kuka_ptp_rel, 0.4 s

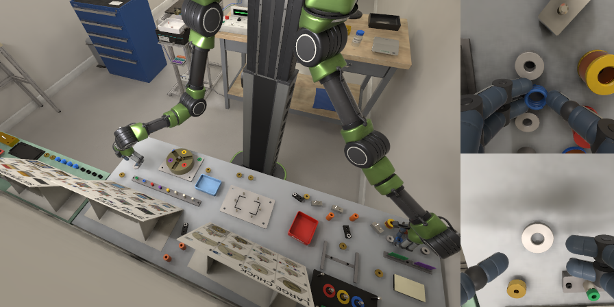R joints 18 13 88 -35 -81 -119, 537 -435 893, 0 0 -100, -18 98 0, 50, tips 0 -34 131, 12 33 132, -12 33 132. L joints 64 45 32 -34 -99 -57, 281 774 869, 0 0 -100, -99 -11 0, 14, tips 0 17 145, 12 -14 147, -12 -15 147. Torso joints 700. Base. Camera 798 337 1808, -48 -32 -81, -50 86 -4

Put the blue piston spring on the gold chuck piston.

R: GRIP(49.8)
L: PTP_REL {A1 0.08, A2 -2.11, A3 8.13, A4 -0.78, A5 -4.94, A6 -3.54}
L: GRIP(0.0)
L: SET_thumb({thumb_x 0.0, thumb_y 2.3, thumb_z 0.8})
L: SET_middle({middle_x 0.0, middle_y -1.5, middle_z 0.7})
